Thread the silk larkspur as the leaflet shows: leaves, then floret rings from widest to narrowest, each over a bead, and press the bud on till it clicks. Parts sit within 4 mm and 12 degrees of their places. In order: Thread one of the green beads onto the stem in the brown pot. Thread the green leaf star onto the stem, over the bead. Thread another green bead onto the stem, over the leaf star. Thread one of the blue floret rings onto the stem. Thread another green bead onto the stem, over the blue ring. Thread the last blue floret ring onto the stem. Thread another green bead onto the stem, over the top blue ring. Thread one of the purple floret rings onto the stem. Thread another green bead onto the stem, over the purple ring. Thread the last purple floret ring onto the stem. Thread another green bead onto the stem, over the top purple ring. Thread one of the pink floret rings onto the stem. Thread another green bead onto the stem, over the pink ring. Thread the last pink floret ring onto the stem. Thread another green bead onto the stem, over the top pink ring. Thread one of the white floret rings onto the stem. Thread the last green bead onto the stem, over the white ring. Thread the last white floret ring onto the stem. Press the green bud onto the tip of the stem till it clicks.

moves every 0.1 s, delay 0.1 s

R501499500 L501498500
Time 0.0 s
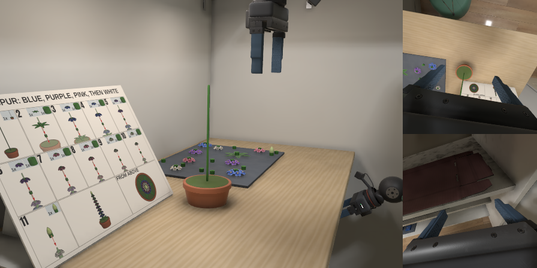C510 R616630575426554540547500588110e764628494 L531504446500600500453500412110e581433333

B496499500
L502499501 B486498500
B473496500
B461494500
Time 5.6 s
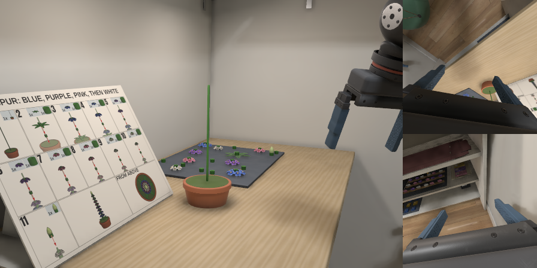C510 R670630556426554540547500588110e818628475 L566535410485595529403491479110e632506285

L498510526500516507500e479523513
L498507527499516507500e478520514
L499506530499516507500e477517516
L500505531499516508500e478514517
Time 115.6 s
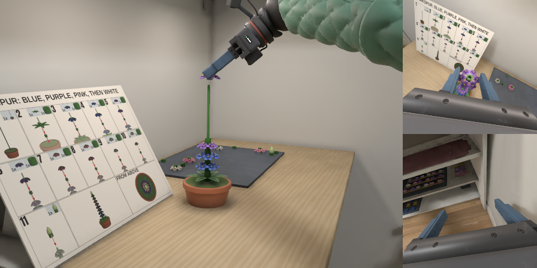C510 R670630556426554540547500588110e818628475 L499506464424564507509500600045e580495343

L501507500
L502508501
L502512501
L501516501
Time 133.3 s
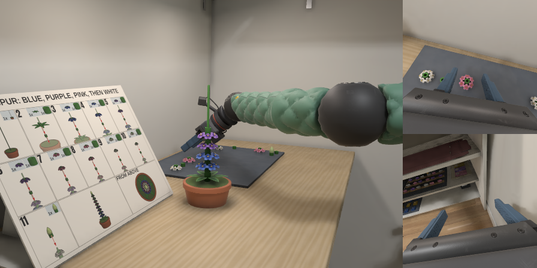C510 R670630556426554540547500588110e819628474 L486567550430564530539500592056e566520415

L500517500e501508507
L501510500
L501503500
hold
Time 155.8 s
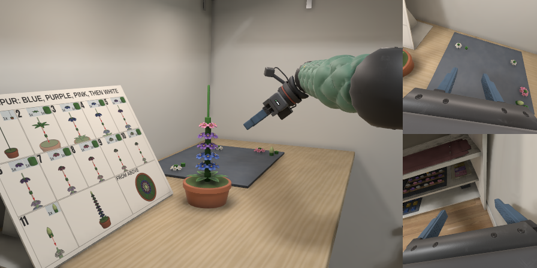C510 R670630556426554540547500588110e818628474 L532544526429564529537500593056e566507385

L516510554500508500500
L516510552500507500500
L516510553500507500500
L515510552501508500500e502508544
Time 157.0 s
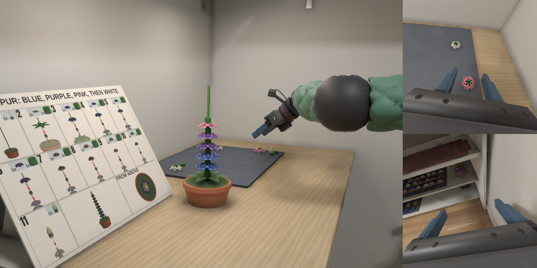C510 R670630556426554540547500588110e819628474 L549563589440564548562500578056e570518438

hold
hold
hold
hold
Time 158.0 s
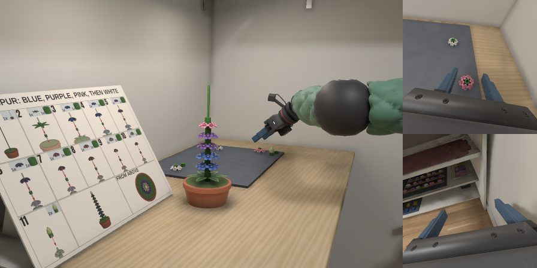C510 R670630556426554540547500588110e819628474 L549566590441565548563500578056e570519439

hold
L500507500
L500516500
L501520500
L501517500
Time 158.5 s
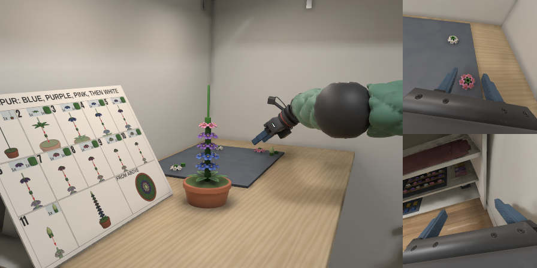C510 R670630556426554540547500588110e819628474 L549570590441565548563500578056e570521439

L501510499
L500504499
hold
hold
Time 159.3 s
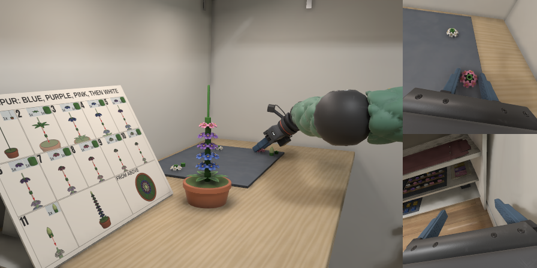C510 R670630556426554540547500588110e819628474 L549575590441565548563500578038e571524439

L500497499
L501488499
L501476499
L499463494500498501500
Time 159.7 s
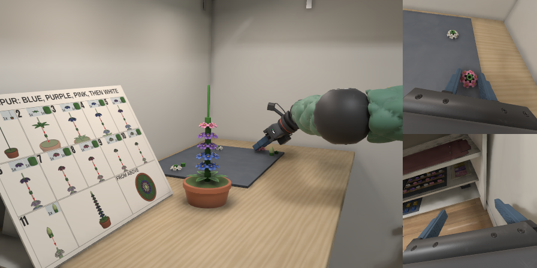C510 R670630556426554540547500588110e819628474 L549572590441565548563500578038e570524439

L497455485500496500500e496475490
L495457472500495500500
L492462460500494500500
L491470453500493500500
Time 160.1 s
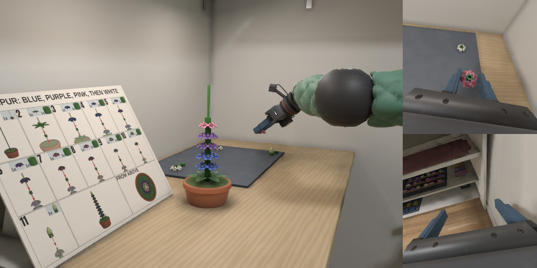C510 R670630556426554540547500588110e818629474 L547556582438564545559500581038e569514434

L490474449500493500500
L490478449500493500500
L490478450500493500500
L490478449500492500500
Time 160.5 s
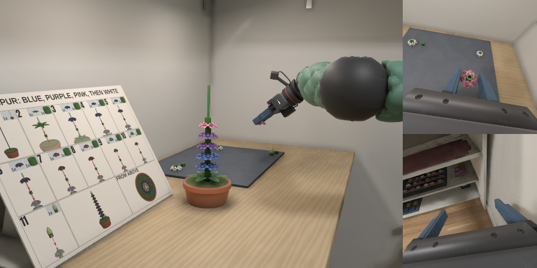C510 R670630556426554540547500588110e818629474 L543545561433564539550500586039e566508417

L490478448500492500500e499487461
L490478449499493500500e500489460
L490477450499493500500e501492460
L490478450500493500500e503491462
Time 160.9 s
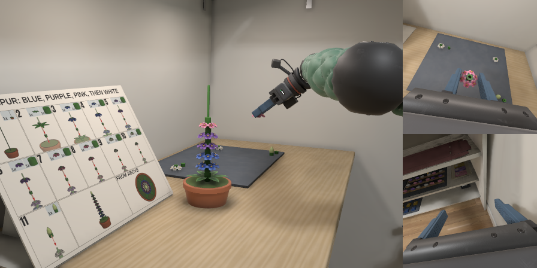C510 R670630556426554540547500588110e819628474 L539536539430564531541500591039e565503399

L490478449500493500500
L490477449499493499500
L490477450499493500500
L491478451500493500500
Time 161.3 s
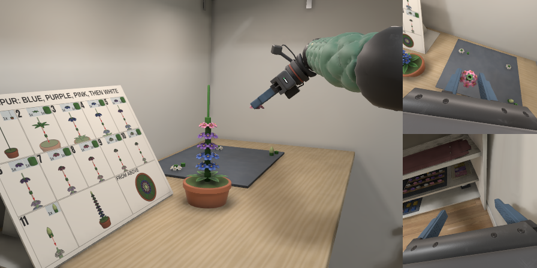C510 R670630556426554540547500588110e819628474 L534527517427564524531500595038e567499381

L491478451500493500500
L490476449500492500500
L491476449500492500500e512492463
L491476449499493500500e513493463
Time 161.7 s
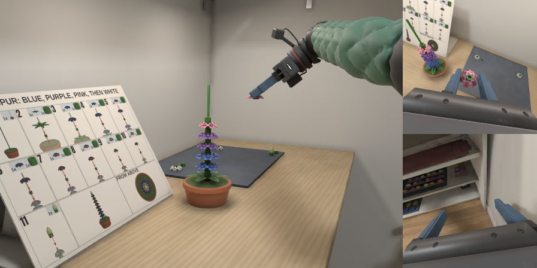C510 R670630556426554540547500588110e819628474 L530518495425564517521500598038e571497364

L490477450499493500500e514494463
L487478451500493500500
L483478453500494500500
L475481459500496500500
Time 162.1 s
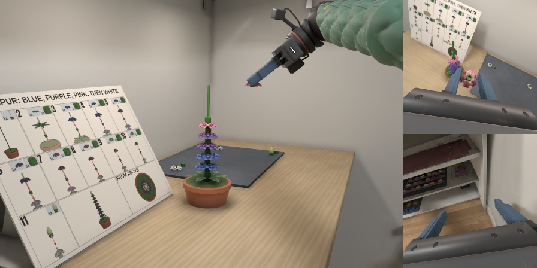C510 R670630556426554540547500588110e819628475 L525509474424564509512500599038e578494348

L470485469
L472491484
L479495496
L489498501
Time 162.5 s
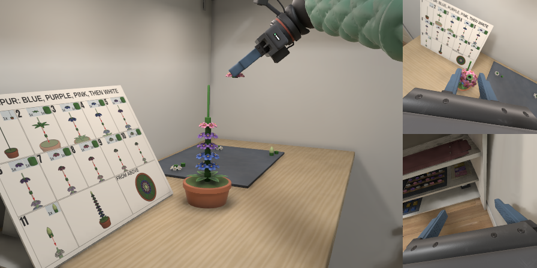C510 R670630556426554540547500588110e818628475 L513505463424565507509500600038e582495339

L498498501
hold
hold
hold
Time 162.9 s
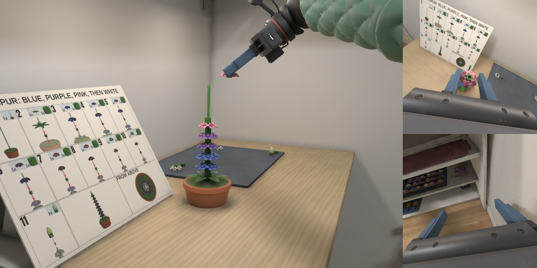C510 R670630556426554540547500588110e819628475 L511505463424564507509500600038e582495340

hold
L502498502
hold
L502498502
hold
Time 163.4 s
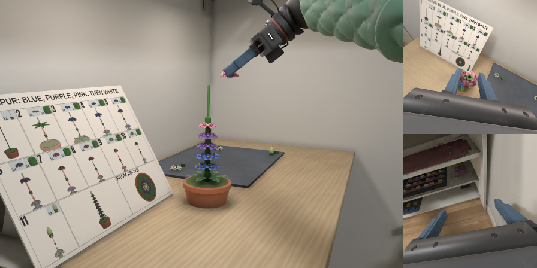C510 R670630556426554540547500588110e819628475 L511505463424564507509500600038e581495340

hold
hold
L495498501
L488498501
L482498502e497498507
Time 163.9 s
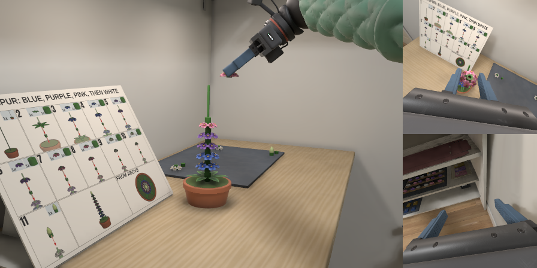C510 R670630556426554540547500588110e819628475 L510505464424564507509500600038e581495341

L479499502
L481501502
L487504502
L494505501
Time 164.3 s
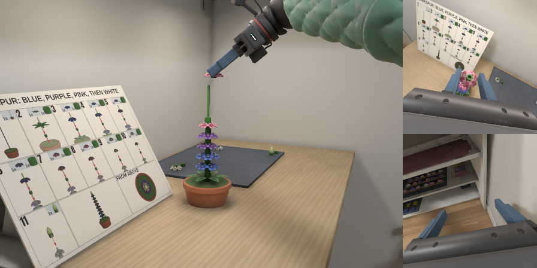C510 R670630556426554540547500588110e818628475 L501505464424564507509500600038e580495343

L499506500
L502507500
L502508501
L502513501
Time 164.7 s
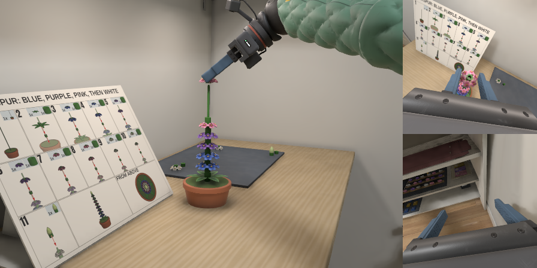C510 R670630556426554540547500588110e819628475 L499508464424564507509500600038e580496343

L501520500
L501526500
L501531500
L502526501e500509498
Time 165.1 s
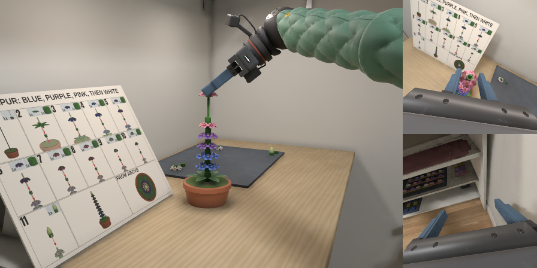C510 R670630556426554540547500588110e819628475 L499517464424564507509500600038e580500342

L502520501e500505499
L502509500
L501504500500500500517
hold
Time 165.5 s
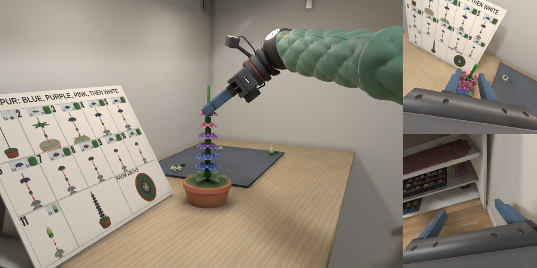C510 R670630556426554540547500588110e819628475 L500527464424564507509500600038e580502341

hold
hold
hold
hold
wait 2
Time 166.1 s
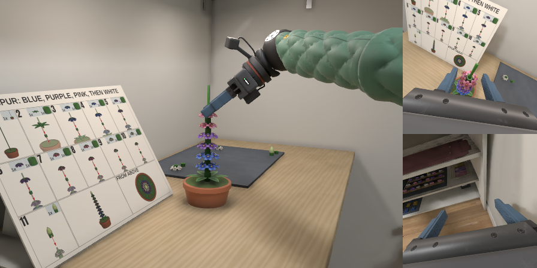C510 R670630556426554540547500588110e819628475 L499527464424564507509500600055e580502341

L502498500
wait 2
L501498500
hold
L503498500
L512498499
L522498499
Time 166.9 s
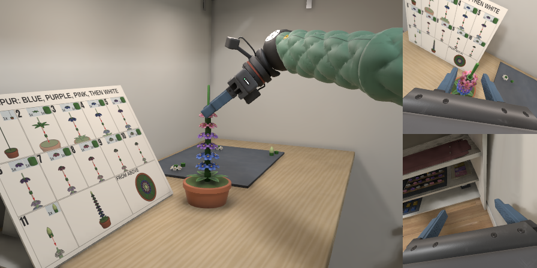C510 R670630556426554540547500588110e819628475 L500527464424564507509500600055e580502341

L532500504500499500500
L536503512500498500500
L527509526499496500500
L515513537499495500500
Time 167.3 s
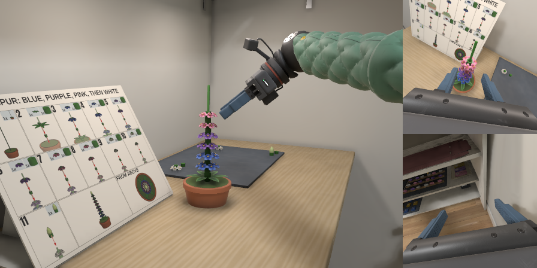C510 R670630556426554540547500588110e819628475 L511528466423564506508500600055e580503341

L506512537500496500500
L501509529500497500473e488500531
L496509528500496500500
L491512535500496500500
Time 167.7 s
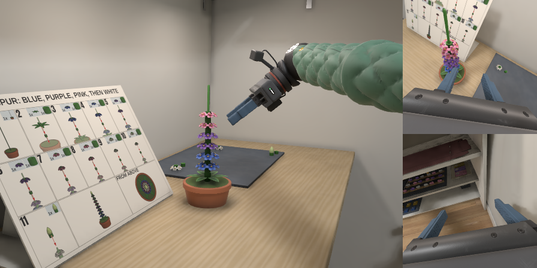C510 R670630556426554540547500588110e818628475 L514534480423564501502500600055e574504355

L484516541500495500500
L479518545500494500500
L476518545500494501500
L475518544500495501500
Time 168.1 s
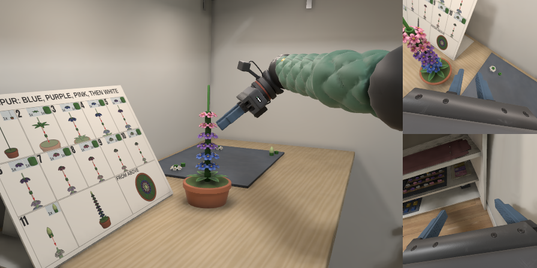C510 R670630556426554540547500588110e818628474 L508540496424565495494500600028e568506375

L476516540500495501500e494507553
L478514535500495500500
L483511527500496501500
L486510523500497501500
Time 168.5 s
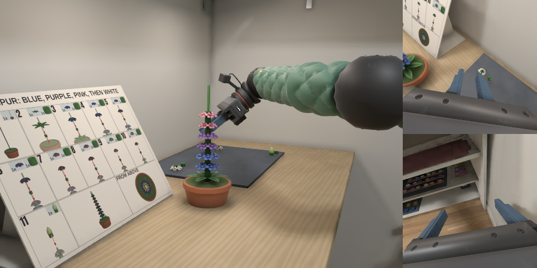C510 R670630556426554540547500588110e819628474 L497548513424565489486501599028e565509396

L483511525501497501500
L479515531501496500500
L478523534500495500500
L481526531500496501500
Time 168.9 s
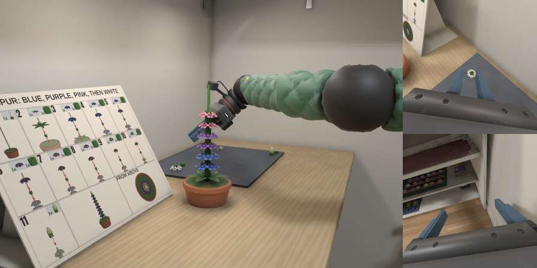C510 R670630556426554540547500588110e819628474 L489555525425565485481500598028e565513412

L487523521500498501500
L494517510
L498508502
hold
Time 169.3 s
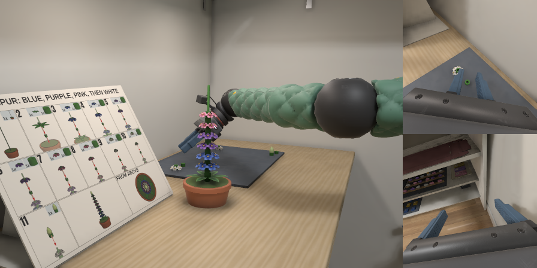C510 R670630556426554540547500588110e819628474 L482565534426564482476500597028e567518426

L501499500500500500500
hold
L501500501
L501507500
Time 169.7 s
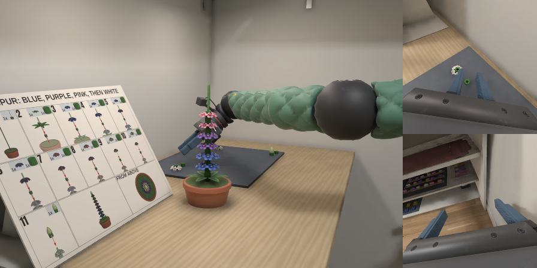C510 R670630556426554540547500588110e819628474 L482566534426564482477500597028e567519426

L501515500e501508508
L501519500e502510506
L501517500e502512506
L501511500e502507505
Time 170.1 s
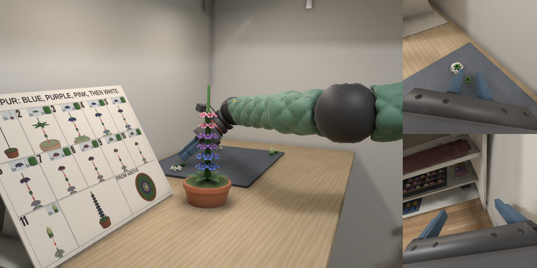C510 R670630556426554540547500588110e819628474 L482572534426564482477500597028e568521427

L501504500e501504507
Le501505506
hold
hold
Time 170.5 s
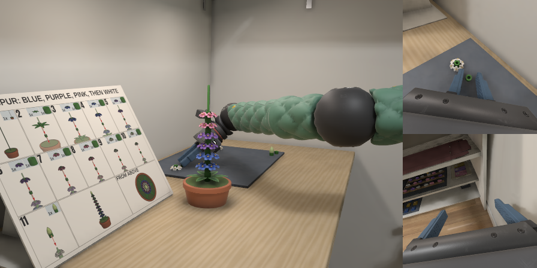C510 R670630556426554540547500588110e819628474 L482575535425564482477500597028e568523428

L501499499500500500481
hold
hold
hold
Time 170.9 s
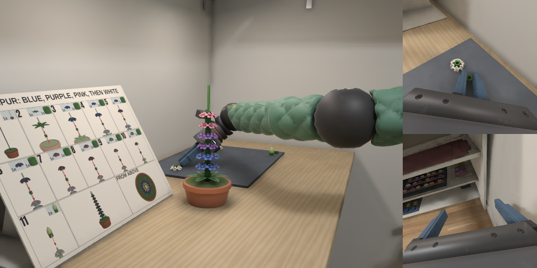C510 R670630556426554540547500588110e819628474 L482575534426564482477500597013e568523427

L501496500
L501489500
L502478500
L503465497500501500500
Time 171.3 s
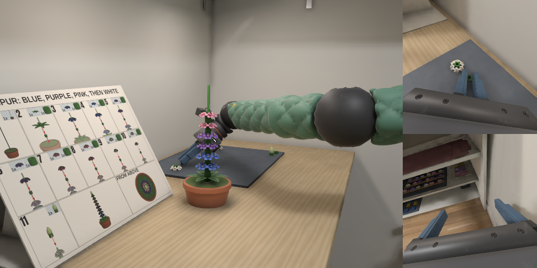C510 R670630556426554540547500588110e819628474 L482573534426564482477500597013e568522427

L505456492500503500500e497481487
L509456482500504500500e495478475
Re496504502 L514459474500504500500
L517463466500505500500
